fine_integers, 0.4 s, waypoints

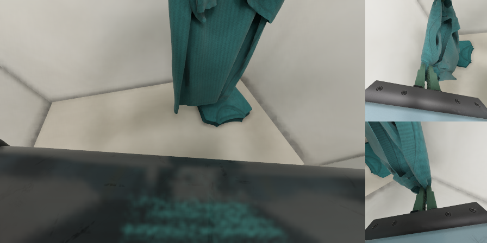R 602 -177 1428, 68 -12 -73, 73 27 63, 5. L 529 22 1428, 68 -26 -68, -73 -26 -63, 7. Base. Camera 141 4 1374, 53 4 -85, 7 -100 0
60186,-17721,142770,15200,19063,4649,471,52944,2154,142762,-20297,17172,-10900,708,0,0,0

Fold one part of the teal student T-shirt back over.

60524,-22700,142936,15222,19069,4622,0,53267,-2920,142851,-20291,17255,-11031,602,21,-19,4
